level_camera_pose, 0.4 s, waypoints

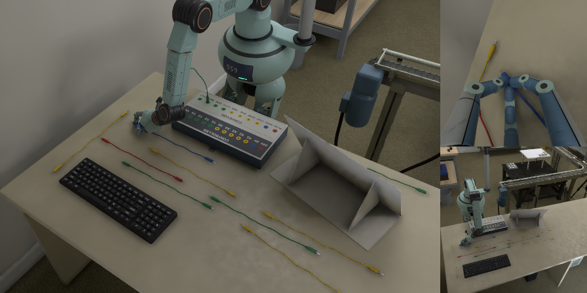R -331 1142 1234, -61 67 42, 55 74 -37, 11, tips 0 -20 147, 11 -5 141, -6 -5 140. Base. Camera 1147, 0 71 70, 100 0 0
R417785558439567542555574463011t500500500i500500500m500500500 B500500500

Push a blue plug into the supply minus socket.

R421783558439567542557574465008t500504499i481501490m516499489
